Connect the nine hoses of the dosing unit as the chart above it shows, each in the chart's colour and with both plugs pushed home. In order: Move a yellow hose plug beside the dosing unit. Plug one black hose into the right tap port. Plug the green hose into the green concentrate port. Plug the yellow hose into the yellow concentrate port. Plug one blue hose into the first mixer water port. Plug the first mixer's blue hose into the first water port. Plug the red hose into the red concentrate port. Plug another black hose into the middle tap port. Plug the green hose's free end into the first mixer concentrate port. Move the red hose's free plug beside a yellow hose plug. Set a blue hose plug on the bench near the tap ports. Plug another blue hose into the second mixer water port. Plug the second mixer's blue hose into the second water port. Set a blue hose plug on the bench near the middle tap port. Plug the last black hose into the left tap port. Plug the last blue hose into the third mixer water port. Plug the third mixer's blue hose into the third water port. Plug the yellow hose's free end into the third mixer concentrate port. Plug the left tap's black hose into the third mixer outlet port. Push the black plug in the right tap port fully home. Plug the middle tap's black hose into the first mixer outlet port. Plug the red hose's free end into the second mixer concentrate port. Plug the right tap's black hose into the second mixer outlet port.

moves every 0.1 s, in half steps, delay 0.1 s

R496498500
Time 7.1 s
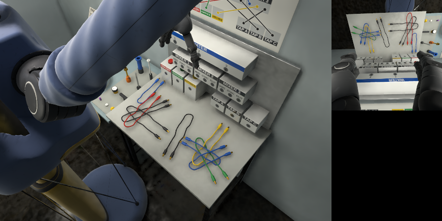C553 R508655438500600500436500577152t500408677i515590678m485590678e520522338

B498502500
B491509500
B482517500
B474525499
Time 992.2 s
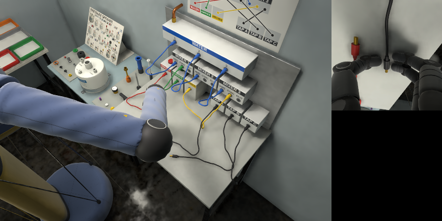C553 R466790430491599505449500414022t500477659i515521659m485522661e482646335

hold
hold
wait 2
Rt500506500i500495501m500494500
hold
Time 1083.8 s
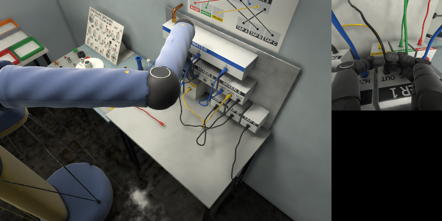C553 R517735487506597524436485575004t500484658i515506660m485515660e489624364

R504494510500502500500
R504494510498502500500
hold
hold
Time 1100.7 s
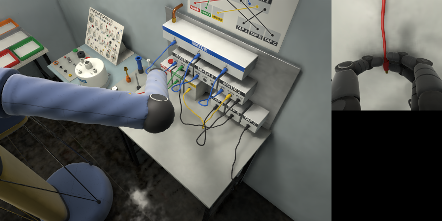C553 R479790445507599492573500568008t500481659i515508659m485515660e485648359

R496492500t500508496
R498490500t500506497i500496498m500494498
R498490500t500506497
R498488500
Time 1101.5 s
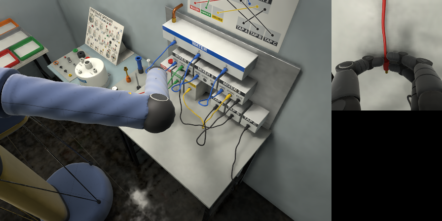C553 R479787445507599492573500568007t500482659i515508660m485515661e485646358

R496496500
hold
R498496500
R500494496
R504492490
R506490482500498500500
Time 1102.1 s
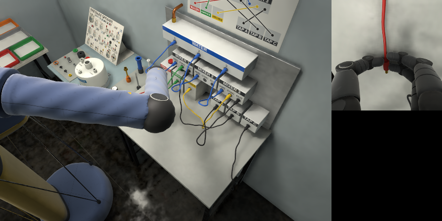C553 R479786444507599492573500568007t500482659i515508660m485515661e485646358

R510488476
R515486470500496500500
R519484466500496500500
R519482464500496500500e501482464
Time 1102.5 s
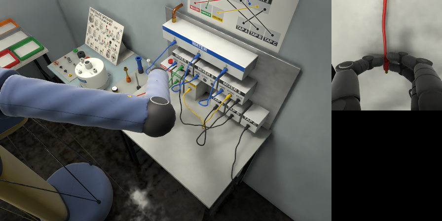C553 R482785440507599492572500570007t500482659i515508660m485515661e485644353

R519480464500496500500
R517478466500494500500
R517478466500492500500
R519478468500490500500
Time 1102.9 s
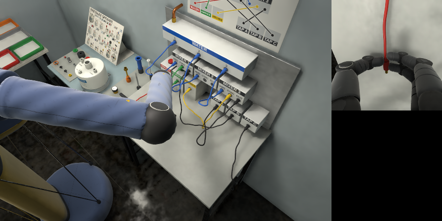C553 R486781432507599493569500572007t500482659i515508660m485515661e485640345

R521476470500490500500
R521474472500488500500
R521474472500488500500e499476472
R521472474500486500500
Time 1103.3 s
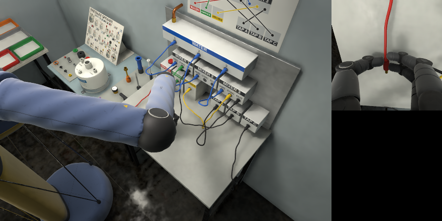C553 R491777425508600494563500577007t500482659i515508660m485515661e485637337

R522470476500484500500
R522466478498484500500
R522464480498484500500
R520462488500482500500
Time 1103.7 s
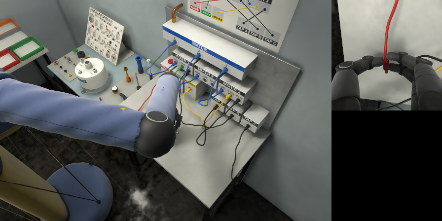C553 R496771420508599494554500584007t500482659i515508660m485515661e485631331

R520460492500482500500
R518458496500482498500
R518456500500482498500
R516458506500480500500
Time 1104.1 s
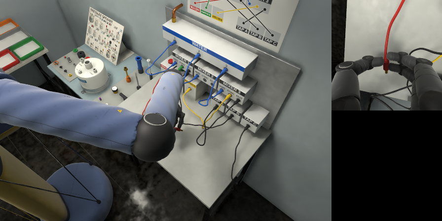C553 R501763418509599496543500590007t500482659i515509660m485515661e484627326

R514458510498480500500e504478502
R516458512498482500500
R518460516500480500500
R520462516500478500500
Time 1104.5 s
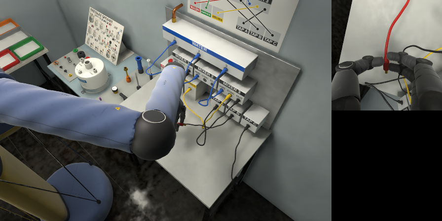C553 R505755420510599497529500596007t500482659i515509660m485515661e485622326

R522466518500478500500
R524468524500478500500
R523472528502476498500
R523476528502476498500e504488514
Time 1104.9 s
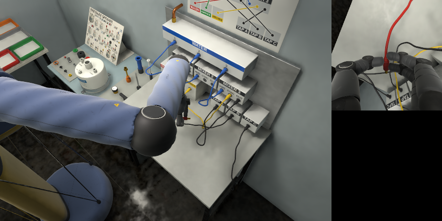C553 R511748423510599499513500599007t500482659i515509660m485515661e485619327

R525480528502476498500
R527480529502478500500
R527482525502478500500
R522482524502480498500
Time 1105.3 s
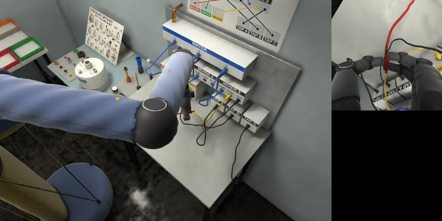C553 R516744430511599502496498600007t500482659i515509660m485515661e486617330

R518484520502482498500
R512486516502486500500
R506490512500492500500
R502494506500496498500
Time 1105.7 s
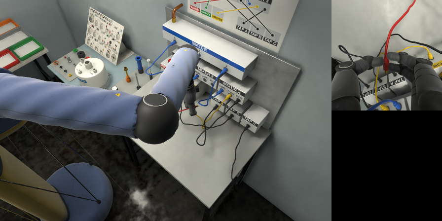C553 R521742434510599505482497598007t500482659i515509660m485515661e487616332

hold
hold
R496496500
hold
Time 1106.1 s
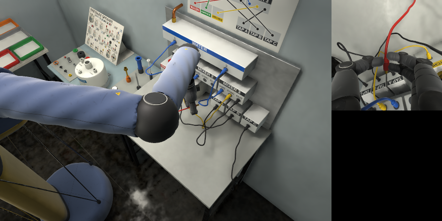C553 R522741435511599505481497598007t500482659i515509660m485515661e487615333

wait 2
R498494504500498502500
R500494508502494502500
R504492512502492500500e502496508
R506492514504490500500
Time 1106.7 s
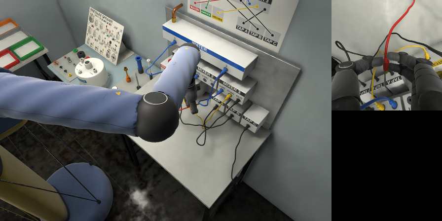C553 R522741436510599506478496598007t500482659i515509660m485515661e487615333

R510486522504486500500
R510486522506484502500
R511488526506484502500
R511490526506484502500t500507497m500494497
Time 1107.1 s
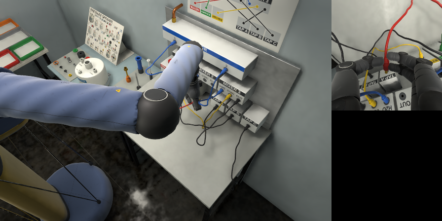C553 R525739440508599511468493595007t500482659i515509660m485515661e487614335

R511488528506482500500
R511486528506484502500
R511486528506484502500
R511488526506484502500
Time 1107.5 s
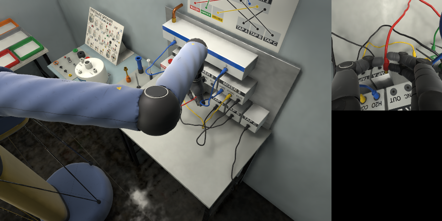C553 R528737446505599515458488590007t500482659i515509661m485515661e488614337

R510488524506484502500
R506490524506484502500e502496518
R507492526508484502500
R503492526508484504500
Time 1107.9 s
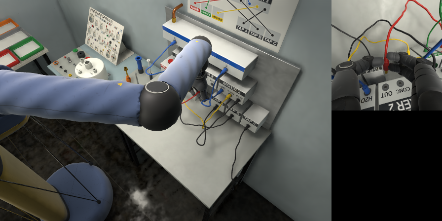C553 R530736452502598520447484583007t500482659i515509661m485515661e488613340

R500494524508484506500
R503492526508484504500
R503494526508486504500
R501496528508488506500
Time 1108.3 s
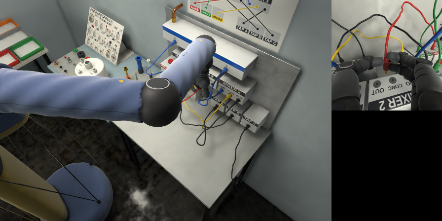C553 R531735457496597526439477575007t500483659i515509661m485515661e489614343

R502496524504490504500
R502498522502494502500
R500498516502498500500
R500498510
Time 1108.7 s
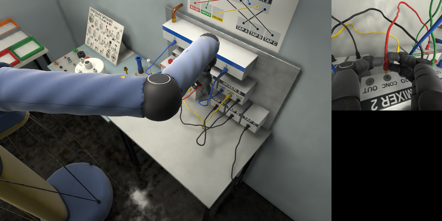C553 R532735462491596528435473571007t500483659i515509661m485515661e489615348

hold
hold
hold
hold
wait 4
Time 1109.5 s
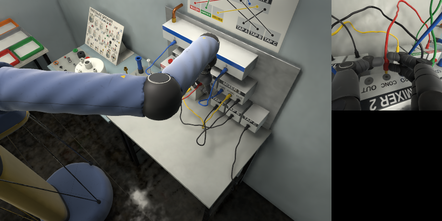C553 R532735463491595529435473571007t500483659i515509661m485515661e489615349

hold
hold
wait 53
Rt500505498m500495498
Rt500504498i500496498m500496498
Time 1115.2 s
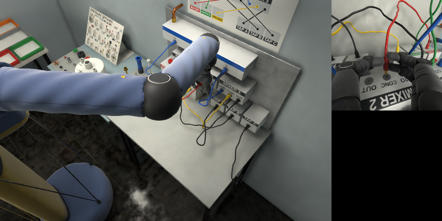C553 R532735463491595529435473571006t500483659i515509661m485515661e489615349

hold
hold
hold
hold
hold
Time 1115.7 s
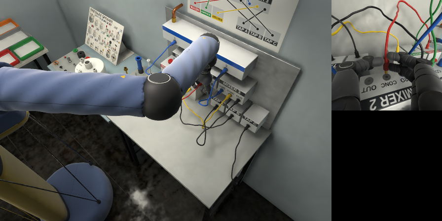C553 R532735463491595529435473571007t500482659i515509661m485515661e489615348

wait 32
R498496502
R500496504498500500500
R502496508
R504494512
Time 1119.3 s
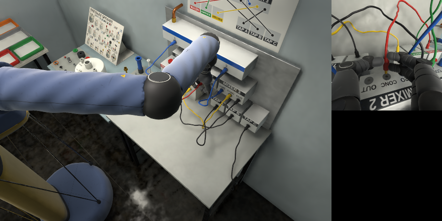C553 R533735464491596528435473571007t500482659i515509661m485515661e489615349

R504494510498498500500
R502494506
R500496502
hold
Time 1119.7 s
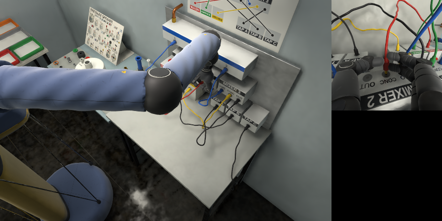C553 R534735466491596527434474571007t500482659i515509661m485515661e490615353

hold
hold
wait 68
Rt500506497i500495497m500495498
hold
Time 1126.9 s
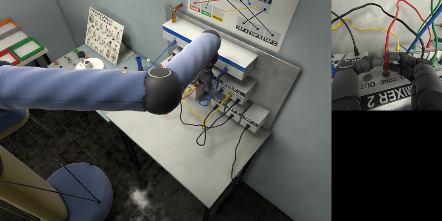C553 R534735466491596527434474571007t500483659i515509661m485515661e490615353

hold
Rt500504498i500496497m500496498
hold
hold
hold
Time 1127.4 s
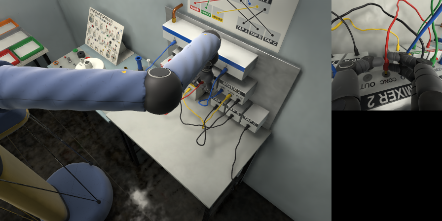C553 R534735466491596527434474571007t500483659i515509661m485515661e490615353

hold
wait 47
R498496502
R498498504
R498498504
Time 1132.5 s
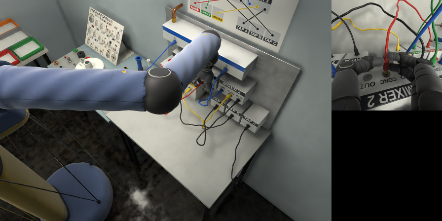C553 R534735466491596527434474571007t500483659i515509661m485515661e490615353

R498498504
R500496504
R500496504
R502496504
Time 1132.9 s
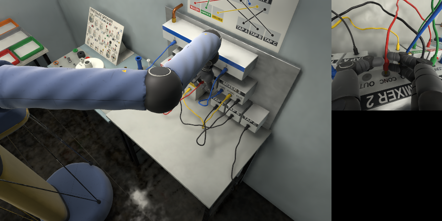C553 R535735467491596527434474571006t500483659i515509661m485515661e490615354

R502496504
R502496504
R504494506
R504494506i500496498
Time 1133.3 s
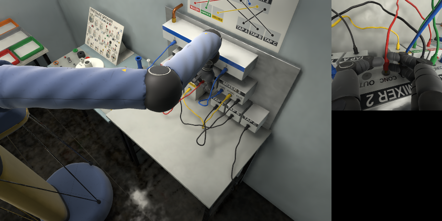C553 R535735467491596527434474571006t500483659i515509661m485515661e490615355

R496498500
hold
hold
hold
